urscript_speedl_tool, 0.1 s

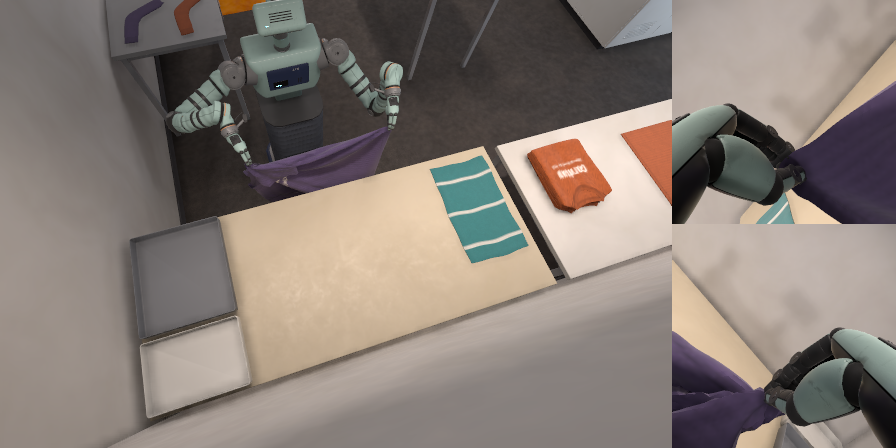R -314 1105 656, 21 90 -38, 42 -43 -80, 0, tips 15 39 102, 18 44 105, 6 43 104. L 252 1095 827, 5 90 -43, -12 43 89, 0, tips 16 -36 103, 19 -48 106, 7 -45 105. Base. Camera 1430, 2 94 34, 100 -3 0

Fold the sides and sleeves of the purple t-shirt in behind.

speedl(in_tool([-0.032, 0.095, 0.115, -0.10, 0.05, -0.06]), a=5) # right
rq_move(255) # right
set_thumb([0.000, 0.000, 0.000]) # right
set_index([0.000, 0.000, 0.000]) # right
set_middle([0.000, 0.000, 0.000]) # right
speedl(in_tool([-0.019, -0.097, 0.113, 0.11, 0.01, 0.00]), a=5) # left
rq_move(255) # left
set_thumb([0.000, 0.000, 0.000]) # left
set_index([0.000, 0.000, 0.000]) # left
set_middle([0.000, 0.000, 0.000]) # left
set_base([0.000, 0.000, 0.00])
